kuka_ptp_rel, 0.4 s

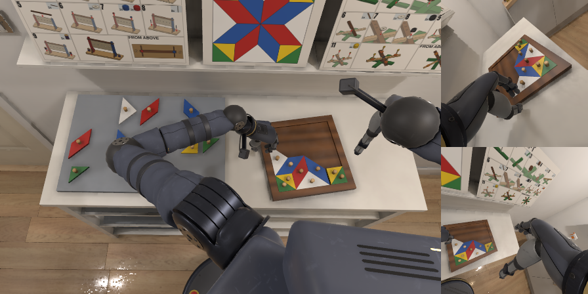R joints 116 6 -84 104 -99 98 -83, 433 86 465, 0 0 -100, 100 0 0, 96, tips 15 -12 123, 21 106 124, 4 106 125, -13 107 122, -28 104 102. L joints -6 59 -15 111 68 -49 -25, 420 302 77, 0 0 -100, -71 70 0, 22, tips 15 -28 124, 24 -65 125, 7 -65 125, -10 -40 66, -22 -39 60. Torso joints 833. Base. Camera -24 141 1057, 33 25 -91, 65 -76 3

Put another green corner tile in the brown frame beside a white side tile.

L: PTP_REL {A1 -14.74, A2 1.16, A3 11.33, A4 4.48, A5 -11.58, A6 5.26, A7 19.48}
L: GRIP(22.2)
